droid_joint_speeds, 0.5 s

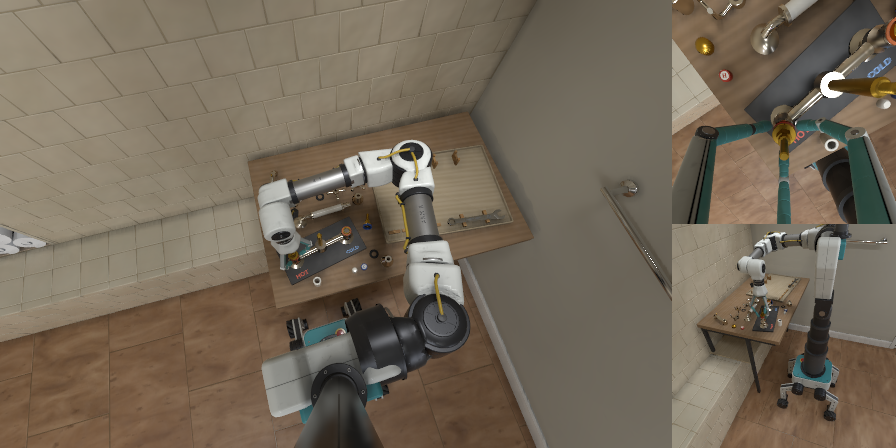R joints 83 22 -96 111 -101 85 63, 362 33 864, 0 0 -100, -90 -44 0, 40, tips 0 -26 200, 23 13 200, -23 13 200. Torso joints 366. Base. Camera 56 -22 1865, 34 -11 -93, -30 -95 0

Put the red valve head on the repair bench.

[-0.04, 0.00, 0.04, 0.01, -0.03, 0.04, 0.85, 0.91, 0.000, 0.012, -0.002, -0.015, -0.009, -0.002, 0.015, -0.009, -0.002, 0.001, 0.000, 0.000, 0.000]
